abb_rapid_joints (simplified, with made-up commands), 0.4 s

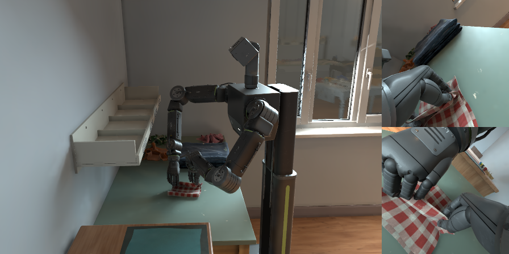R joints 91 31 -145 102 18 1 55, 414 -101 34, 1 0 -100, 18 98 0, 0, tips 14 30 105, 19 43 106, 3 43 106, -11 39 102, -23 40 92. L joints 36 19 -79 102 55 -57 -27, 304 -88 36, 0 0 -100, 18 98 0, 0, tips 11 -30 104, 16 -42 105, 3 -42 105, -11 -38 103, -23 -40 92. Torso joints 771. Base. Camera 601 1492 867, -16 -94 -31, -98 18 -2
T_ROB_R: MoveAbsJ [90.9,31.2,-145.5,101.6,18.5,1.1,54.8], v10, fine, tool0;
T_ROB_R: g_MoveTo 0.0;
T_ROB_R: Set_thumb [13.8,30.4,104.7];
T_ROB_R: Set_index [19.3,43.1,105.9];
T_ROB_R: Set_middle [3.3,43.0,105.8];
T_ROB_R: Set_ring [-10.7,38.6,101.9];
T_ROB_R: Set_little [-22.8,40.1,91.7];
T_ROB_L: MoveAbsJ [35.7,19.4,-78.8,102.4,54.8,-57.5,-27.5], v10, fine, tool0;
T_ROB_L: g_MoveTo 0.0;
T_ROB_L: Set_thumb [10.6,-30.3,104.4];
T_ROB_L: Set_index [16.4,-41.6,105.2];
T_ROB_L: Set_middle [3.0,-41.7,105.4];
T_ROB_L: Set_ring [-10.9,-38.5,102.6];
T_ROB_L: Set_little [-23.2,-39.7,91.9];
Set_torso [770.5];
Set_base [0.0,0.0,0.0];

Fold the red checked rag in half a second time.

T_ROB_R: MoveAbsJ [89.9,31.4,-145.2,100.5,18.2,1.6,54.4], v20, fine, tool0;
T_ROB_R: Set_thumb [13.7,46.1,99.0];
T_ROB_R: Set_index [17.0,32.8,101.7];
T_ROB_R: Set_middle [3.9,38.0,103.1];
T_ROB_R: Set_ring [-10.6,38.4,101.8];
T_ROB_R: Set_little [-22.7,40.1,91.7];
T_ROB_L: MoveAbsJ [35.3,18.7,-79.2,101.1,54.3,-56.6,-28.0], v20, fine, tool0;
T_ROB_L: Set_thumb [14.0,-44.4,99.4];
T_ROB_L: Set_index [16.5,-32.3,101.8];
T_ROB_L: Set_middle [3.5,-38.5,103.3];
T_ROB_L: Set_ring [-10.8,-38.0,102.4];
T_ROB_L: Set_little [-22.6,-39.9,91.8];
Set_base [-0.1,0.1,0.0];
